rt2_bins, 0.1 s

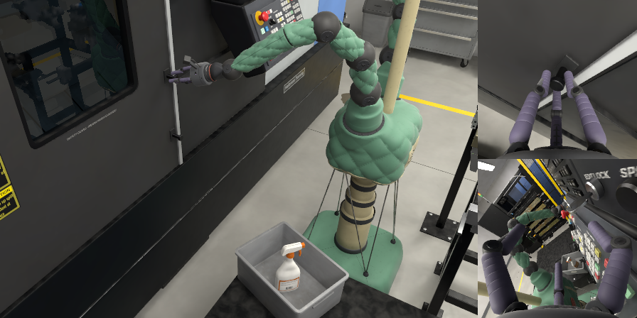R 484 -115 1097, 10 99 -7, 98 -11 -13, 102. L 658 551 875, 93 18 -31, 36 -44 82, 27. Camera -352 1741 1649, 42 -68 -60, -85 -52 1

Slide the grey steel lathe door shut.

0 128 129 128 128 128 128 0 127 129 128 128 128 128 115
